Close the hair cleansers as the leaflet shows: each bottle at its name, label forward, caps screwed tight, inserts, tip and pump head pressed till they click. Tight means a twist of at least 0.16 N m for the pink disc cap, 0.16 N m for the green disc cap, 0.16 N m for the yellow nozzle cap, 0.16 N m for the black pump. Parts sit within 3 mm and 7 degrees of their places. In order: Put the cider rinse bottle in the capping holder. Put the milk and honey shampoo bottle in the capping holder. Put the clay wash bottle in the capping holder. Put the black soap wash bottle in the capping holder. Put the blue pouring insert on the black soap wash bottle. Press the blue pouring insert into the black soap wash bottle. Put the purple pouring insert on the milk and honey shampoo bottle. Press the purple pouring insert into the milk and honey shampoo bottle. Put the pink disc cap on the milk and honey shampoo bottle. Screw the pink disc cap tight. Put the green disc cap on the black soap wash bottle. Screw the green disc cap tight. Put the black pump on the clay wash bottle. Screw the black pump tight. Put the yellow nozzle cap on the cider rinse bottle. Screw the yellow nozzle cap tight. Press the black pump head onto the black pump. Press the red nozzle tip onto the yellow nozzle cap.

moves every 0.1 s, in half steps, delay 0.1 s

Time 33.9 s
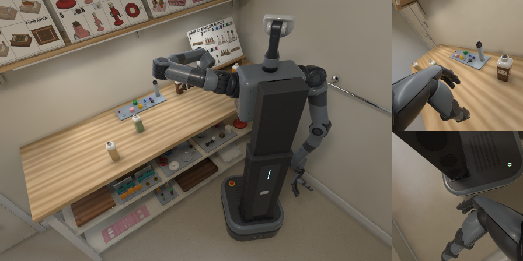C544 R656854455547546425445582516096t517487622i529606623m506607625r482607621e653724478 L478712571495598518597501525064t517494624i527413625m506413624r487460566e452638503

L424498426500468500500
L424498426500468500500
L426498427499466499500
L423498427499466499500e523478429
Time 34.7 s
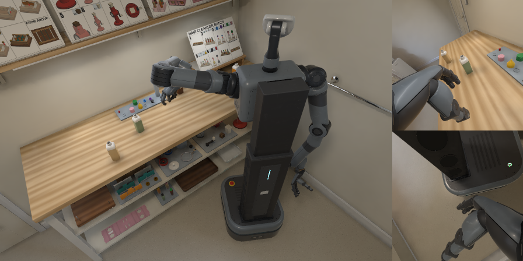C544 R656854455547546425446582516096t517487622i529606623m506607625r482607621e653724478 L444712538488598513573500568064t517494624i527413625m506413624r487460566e459626470

L423498427497468500500e523490463
L423500427497468500500
L421500429500468500500
L423500427500466500500
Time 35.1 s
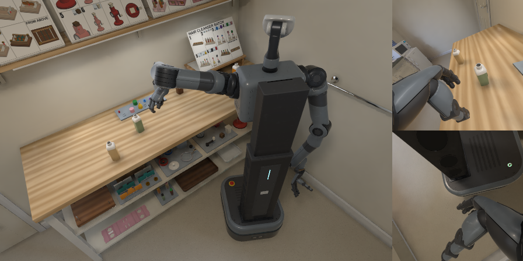C544 R656854455547546425445582516096t517487622i529606623m506607625r482607621e653725477 L427711522485598509554500584064t517494624i527413625m506413624r487460566e464624462

L423498427500468500500e506500489
L423498427500468500500
L423498427499468501500
L426498427497466500500
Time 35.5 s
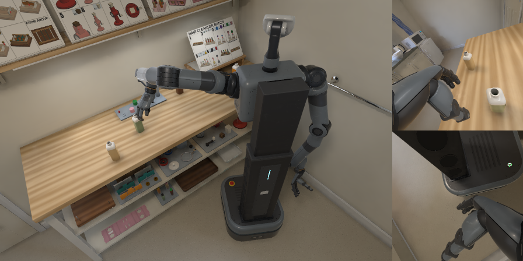C544 R656854455547546425446582516096t517487622i529606623m506607625r482607621e653724478 L410711506484599506532499595064t517494624i527413625m506413624r487460566e466623459

L426498427500466500500
L426498430500468500500e484514513
L423498427499468501500
L424500429499468501500
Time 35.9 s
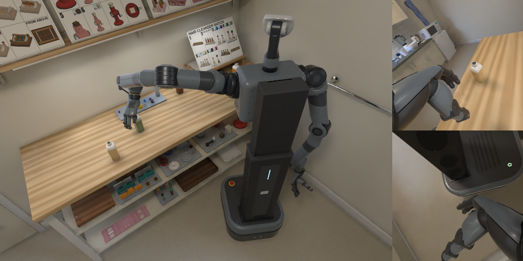C544 R656854455547546425446582516096t517487622i529606623m506607625r482607621e653724478 L394711490484599501507500600064t517494624i527413625m506413624r487460566e464624462

L423500427499468501500
L424500429500468500500
L428506430500468500500
L435512434499470501500
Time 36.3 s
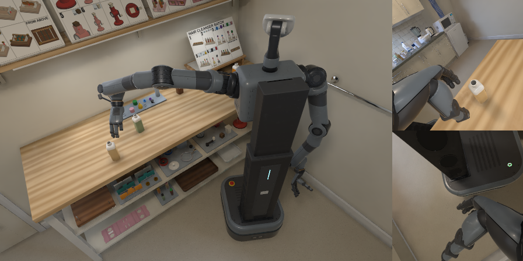C544 R656854455547546425446582516096t517487622i529606623m506607625r482607621e653724478 L377711474485599497483501599064t517494624i527413625m506413624r487460566e457630471

L455520460499482501500
L478528483
L494522494
L500508497
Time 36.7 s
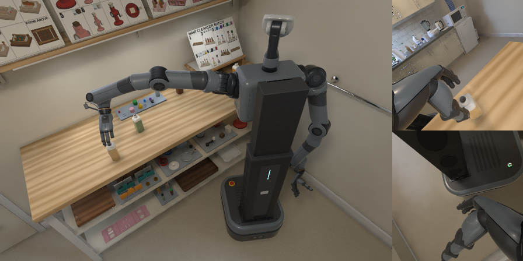C544 R656854455547546425446582516096t517487622i529606623m506607625r482607621e653724478 L367715465486599494469501595064t517494624i527413625m506413624r487460566e451639483

hold
hold
L501522501
L501544501499500501500
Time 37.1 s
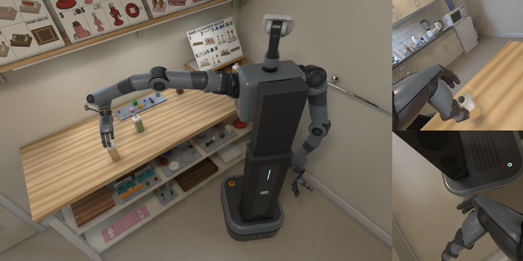C544 R656854455547546425446582516096t517487622i529606623m506607625r482607621e653724478 L367717464485599494469501595064t517494624i527413625m506413624r487460566e451639483

L501554501499500501500
L501550501e494526508
L501542501
L501532499
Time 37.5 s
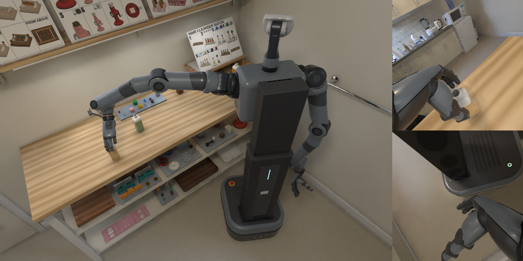C544 R656854455547546425445582516096t517487622i529606623m506607625r482607621e653724478 L367727465485599494469501595064t517494624i527413625m506413624r487460566e450644486

L500516500
hold
hold
hold
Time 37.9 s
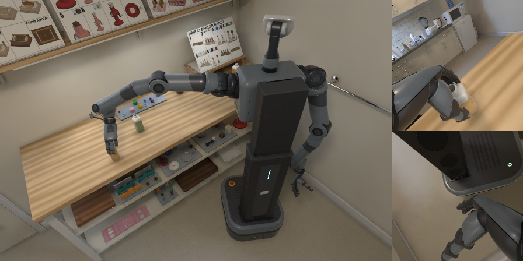C544 R656854455547546425446582516096t517487622i529606623m506607625r482607621e653725477 L367732465485599494469501595064t517494624i527413625m506413624r487460566e449647487

Lt500495500i500504500m500505500
hold
Li500504500m500505500
Lt500496500i500504500m500505500
Lt500496500i500504500m500505500
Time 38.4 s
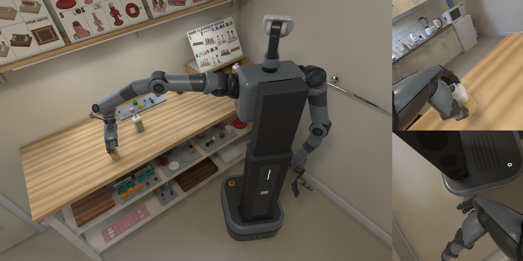C544 R656854455547546425446582516096t517487622i529606623m506607625r482607621e653725477 L368731465485599494469501595056t517490624i527417625m506418624r487460566e449647487

Lt500496500i500505500m500505500
Lt500496500i500505500m500505500
Lt500496500i499505500m500505500
Lt500496500i499506500m500499500
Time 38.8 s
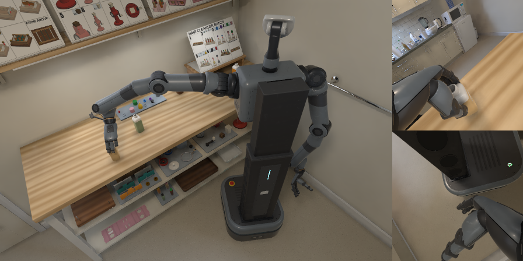C544 R656854455547546425446582516096t517487622i529606623m506607625r482607621e653725477 L368731465485599494469501595046t517485624i526423625m506424625r487460566e449647487

Lt500501500i500503500m500499500
Lt501491499i500504499m500505499r500500499
Lt501480496i499509498m500510497r500500497
L501490501t502472494i499513497m500513496
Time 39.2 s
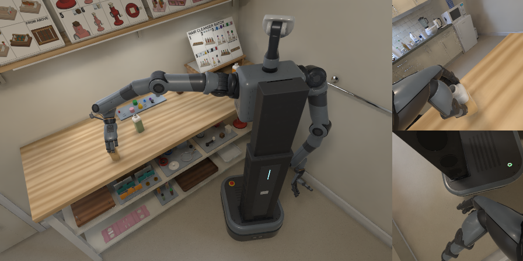C544 R656854455547546425446582516096t517487622i529606623m506607625r482607621e653725477 L368731464485599494469501595042t517484624i526425625m506425624r487460566e449647487

L503472503t502474494r500500497
L520464520501494501500t503473493i499514497m500514496r500500497
L548470548501484501500
L552480553500484500500r500500497
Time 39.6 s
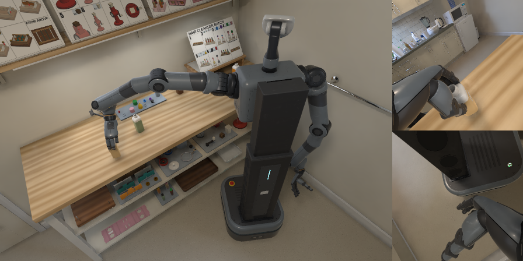C544 R656854455547546425446582516096t517487622i529606623m506607625r482607621e653725477 L370727468484599494466501594040t516482623i526426625m506426624r487460562e450643485

L527490530
L507498507499496499500t503474494r500499497
L500502500
hold
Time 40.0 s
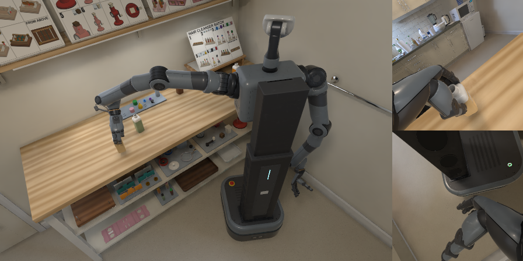C544 R656854455547546425446582516096t517487622i529606623m506607625r482607621e653725477 L376725473485599492460501592040t516482623i526426625m506426624r487459558e452638483

L520496517500494500500r500499499
L553494549500484500500
L574492573500476500500
L579490580500474500500
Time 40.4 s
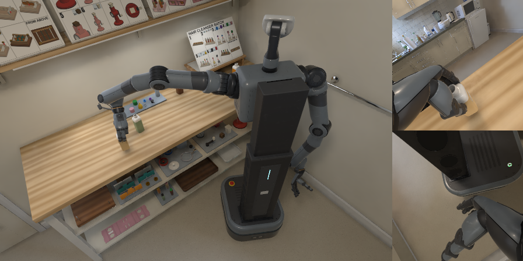C544 R656854455547546425446582516096t517487622i529606623m506607625r482607621e653725477 L383725480486599491453501588040t516482623i526426625m506426624r487458557e452637482

L577490578501474499500
L580492578501474499500
L580494578500472500500
L580494581501472499500
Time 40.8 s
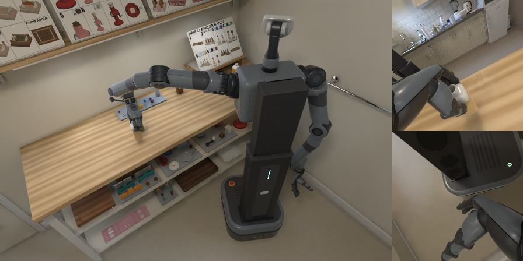C544 R656854455547546425446582516096t517487622i529606623m506607625r482607621e653725477 L399723496487598489437501578040t516482623i526426625m506426624r487458557e453634480

L580492581501474499500
L579492580500474497500
L579494580500472497500
L577494578501472499500
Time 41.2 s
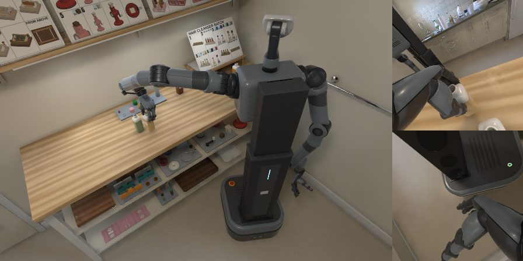C544 R656854455547546425446582516096t517487622i529606623m506607625r482607621e653725477 L416722513490598486423501564040t516482623i526426625m506426624r487458557e453634481

L579492577501474499500
L580492578501474499500
L580492581501474499500
L579492580500474497500
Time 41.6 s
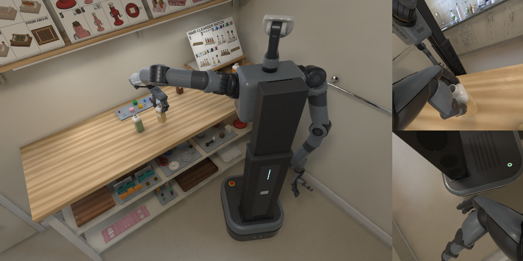C544 R656854455547546425446582516096t517487622i529606623m506607625r482607621e653725477 L433720530492599485412500548040t516482623i526426625m506426624r487458557e452635484

L579492580501472499500
L579492580501472499500
L577490578501474499500
L577492578501474499500
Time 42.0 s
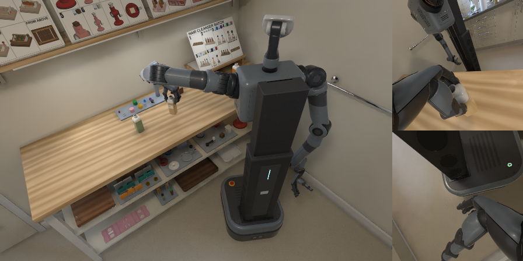C544 R656854455547546425446582516096t517487622i529606623m506607625r482607621e653725477 L450719547496599483404501529040t516482623i526426625m506426624r487458557e451638490

L579492580501474499500
L577492578500474500500
L579492580500474500500
L580492578501474499500
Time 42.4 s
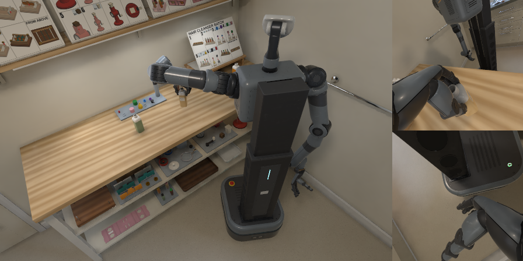C544 R656854455547546425446582516096t517487622i529606623m506607625r482607621e653725477 L467717564499598482401501510040t516482623i526426625m506426624r487458557e450641498

L579492577503474500500e504508544
L580492578503472500500
L577492578501472499500t504473494i499514497r500499499
L577492578501474499500
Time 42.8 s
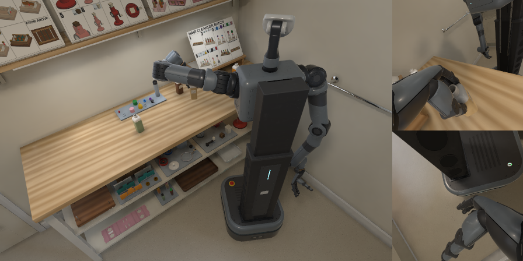C544 R656854455547546425446582516096t517487622i529606623m506607625r482607621e653724478 L482716578502598483400500493040t516482623i526426625m506426624r487458557e451643508

L579492580503474500500
L577492578503474500500
L577492578503474500500e522506557
L576492577503474500500
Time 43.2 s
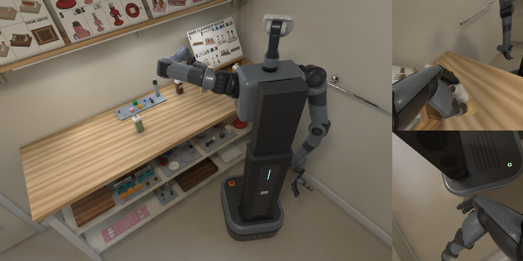C544 R656854455547546425446582516096t517487622i529606623m506607625r482607621e653724478 L501715597506598484404501472040t517482624i526426625m506426624r486457556e454647519

L577490578501472499500
L577490578501472499500
L576492577503474500500
L574496576503474500500
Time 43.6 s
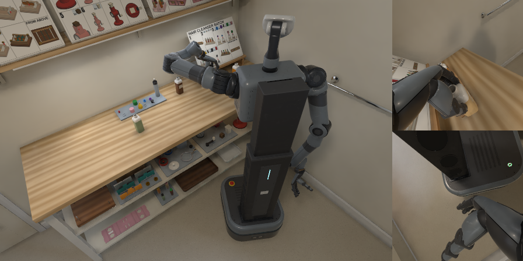C544 R656854455547546425446582516096t517487622i529606623m506607625r482607621e653724477 L518713614509598485412501453040t517482624i526426625m506426624r486457556e461648532

L560508561503478500500
L534526537
L513528516501496501500
L501516504
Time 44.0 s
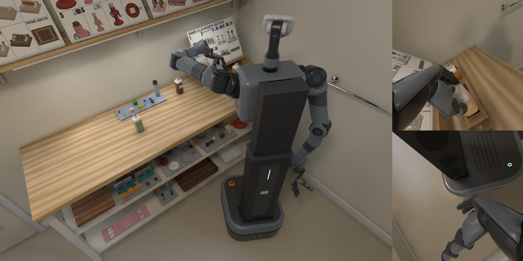C544 R656854455547546425445582516096t517487622i529606623m506607625r482607621e653725478 L529715625511598486418501443040t517482624i526426625m506426624r486457556e468650542

hold
hold
hold
L501506501503502500500
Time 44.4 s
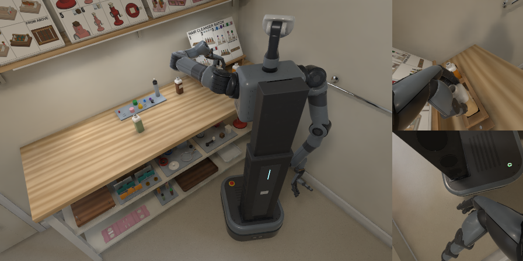C544 R656854455547546425446582516096t517487622i529606623m506607625r482607621e653725478 L529718625511599487418501442040t517482624i526426625m506426624r486457556e469651543

L501512501504504501500
L503512500503504500500t502473493
L501508499
L500508500
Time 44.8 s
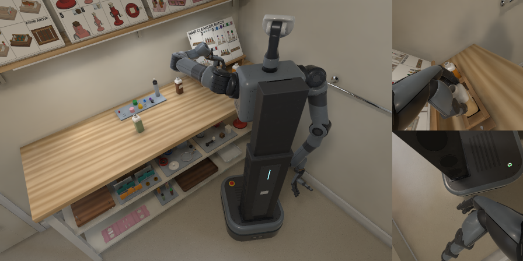C544 R656854455547546425446582516096t517487622i529606623m506607625r482607621e653725478 L529720625510599488417502444040t517482624i526426625m506426624r486457556e469652543

L500510500
L500518500
L500526500
L500528500
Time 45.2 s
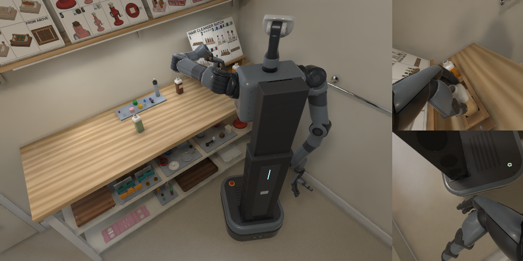C544 R656854455547546425446582516096t517487622i529606623m506607625r482607621e653725478 L529724625510599488417502444040t517482624i526426625m506426624r486457556e469654544

L501524499
L500516497
L500508497
L500502500
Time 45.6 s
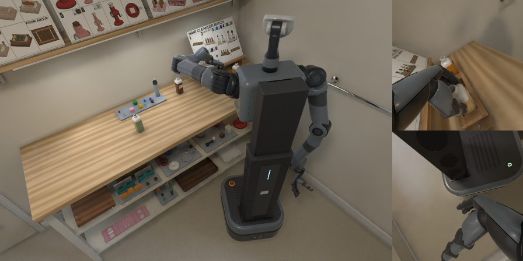C544 R656854455547546425446582516096t517487622i529606623m506607625r482607621e653725478 L529728625510599488417502444040t517482624i526426625m506426624r486457556e470657544

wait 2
Lt501480496i499511498m500510497
Lt500493499i500504499m500504499
Lt500501500i500499500m500499500
Lt500501500
Lt500501500i500498500m500498500
L500496500t500502500i500498500m500498500
L500478500t500505500i501494500m500494500r500501502
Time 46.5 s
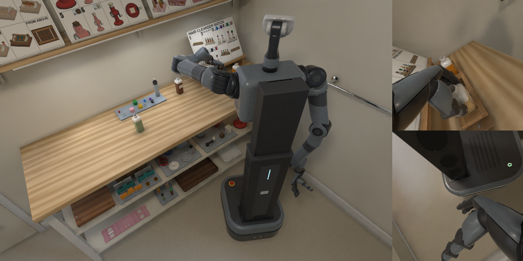C544 R656854455547546425446582516096t517487622i529606623m506607625r482607621e653725478 L529728625510599488417502444044t517485624i526424625m506424624r486457556e470657544

L500454500t500509500i501490500m500490500r500501505
L499430499m500491500r500501505
L493418493r500501505
L469430474500510500500t500501500r500501505
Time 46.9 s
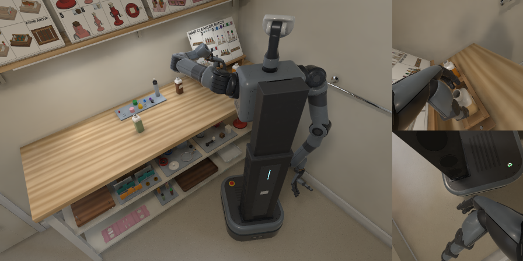C544 R656854455547546425446582516096t517487622i529606623m506607625r482607621e653725478 L529719625510599488417502444061t517492624i527415625m506415625r487458560e469652543

L441448454500518500500r500501504
L423468439500524500500r500501503
L417480433497526500500
L414490430497526500500e469484446
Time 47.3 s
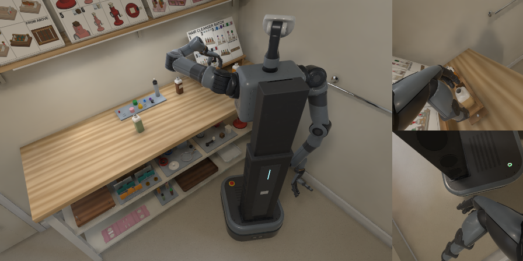C544 R656854455547546425445582516096t517487622i529606623m506607625r482607621e653725478 L521708619509599489413502451064t517494624i527413625m506413624r487459565e462647534

L414494433499526501500
L414498433499526501500
L414500433497526500500
L414502433497526500500
